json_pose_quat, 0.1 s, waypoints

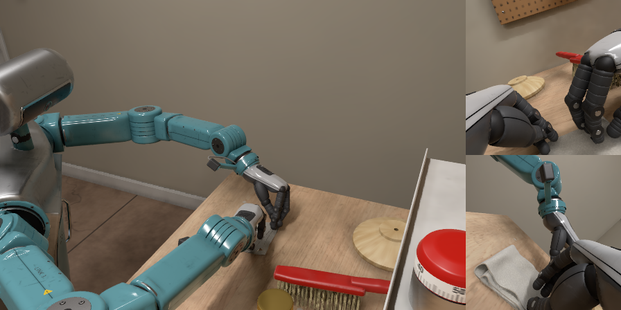R 577 -227 23, 27 30 -91, 61 68 41, 11, tips 15 34 124, 21 60 125, 4 60 125. L 641 -190 20, -11 -47 -88, -77 59 -22, 0, tips 13 -59 120, 22 -48 125, 5 -40 122. Camera 330 -939 642, 25 84 -48, 95 -31 -5
{"right": {"position": [0.577, -0.227, 0.023], "rotation": [0.076, 0.351, 0.913, 0.195], "gripper": 0.011, "thumb": [0.015, 0.034, 0.124], "index": [0.021, 0.060, 0.125], "middle": [0.004, 0.060, 0.125]}, "left": {"position": [0.641, -0.190, 0.020], "rotation": [0.152, 0.406, -0.880, 0.194], "gripper": 0.000, "thumb": [0.013, -0.059, 0.120], "index": [0.022, -0.048, 0.125], "middle": [0.005, -0.040, 0.122]}}

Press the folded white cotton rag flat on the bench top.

{"right": {"position": [0.577, -0.227, 0.021], "rotation": [0.072, 0.352, 0.914, 0.188], "gripper": 0.016, "thumb": [0.015, 0.028, 0.125]}, "left": {"position": [0.644, -0.187, 0.018], "rotation": [0.151, 0.406, -0.880, 0.194], "gripper": 0.001, "thumb": [0.016, -0.057, 0.121], "index": [0.020, -0.039, 0.121], "middle": [0.005, -0.043, 0.124]}}
